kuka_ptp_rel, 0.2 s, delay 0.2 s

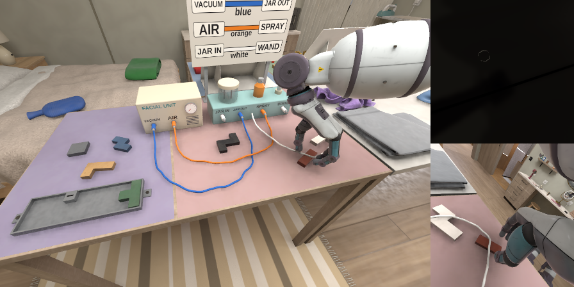R joints 153 65 -125 117 -69 112 24, 524 -408 854, -2 -1 -100, -91 -42 3, 42, tips 21 27 153, 30 89 155, 6 89 154. L joints 102 57 -36 63 102 -108 -77, 760 561 932, 0 -2 -100, -8 100 -2, 66, tips 21 -15 153, 30 -101 155, 5 -102 155. Torso joints 281. Camera 257 -24 1235, 70 -21 -69, -29 -96 0

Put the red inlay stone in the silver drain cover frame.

R: PTP_REL {A1 -1.00, A2 -0.12, A3 -0.11, A4 -0.08, A5 -0.72, A6 -0.83, A7 -0.01}
R: GRIP(42.1)
L: GRIP(66.1)
